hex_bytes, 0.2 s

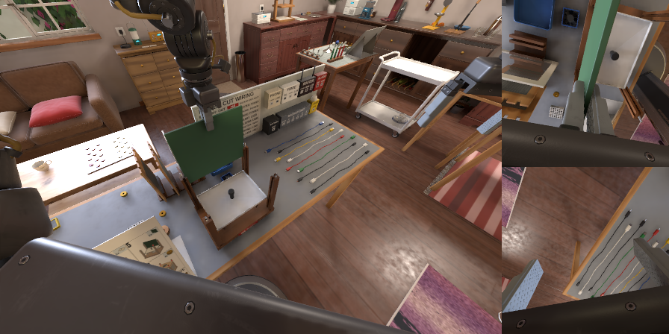R 450 221 309, 0 100 0, -98 0 21, 110. L -122 292 403, 0 100 0, 59 0 -81, 6. Base. Head 12 50. Camera 1454, 0 77 64, 100 0 0

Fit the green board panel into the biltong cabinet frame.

80080080080080080000080480D9E0800800800FFF800800800800800
